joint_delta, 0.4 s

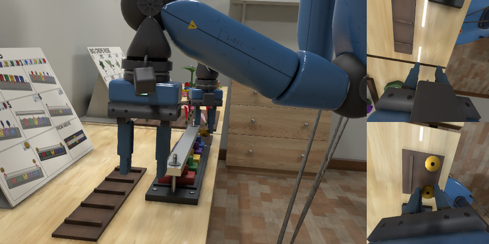R joints 32 -8 108 0 -100 -142, 337 -380 762, 0 0 -100, -94 -33 0, 33. L joints 14 -5 119 0 -114 -104, 380 288 840, 0 0 -100, -100 0 0, 42. Torso joints 669. Camera 264 846 1016, 11 -98 -19, -99 -12 5

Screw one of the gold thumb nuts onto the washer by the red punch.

R449518580500402551497
